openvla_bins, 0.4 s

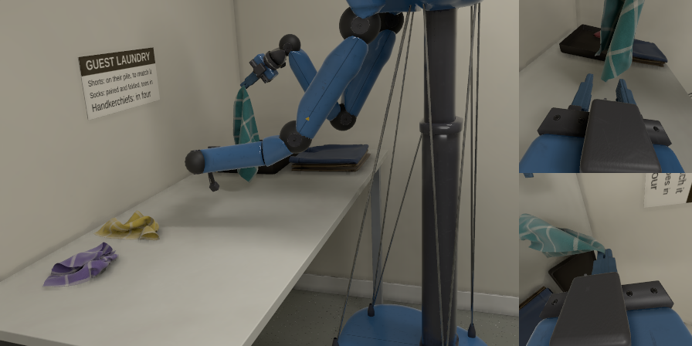R -52 -320 1989, -70 54 46, -61 -80 1, 2. L -116 -50 1907, 35 -7 93, 94 3 -35, 44. Base. Camera 601, -8 -96 -27

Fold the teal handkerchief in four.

128 128 128 128 128 128 0 128 128 128 128 128 128 121 128 128 128
